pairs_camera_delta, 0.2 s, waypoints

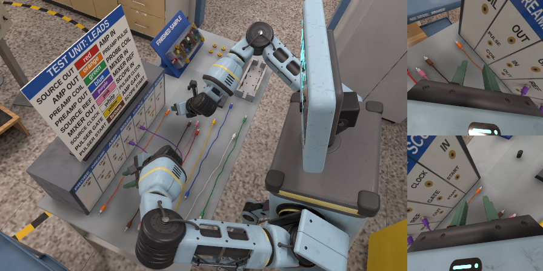R -109 -122 1171, -54 -5 84, 81 -29 51, 36. L -272 157 966, -77 39 51, -19 -89 41, 36. Base. Camera 1895, 10 -56 -82

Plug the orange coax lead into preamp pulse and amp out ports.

R: position x=-24 y=-19 z=+48 rotation rx=+2.8 ry=+13.4 rz=+10.1 | L: position x=-55 y=+57 z=-5 rotation rx=-4.3 ry=-8.5 rz=-13.7 | base forward=+0 left=+0 turn_left=+0.0
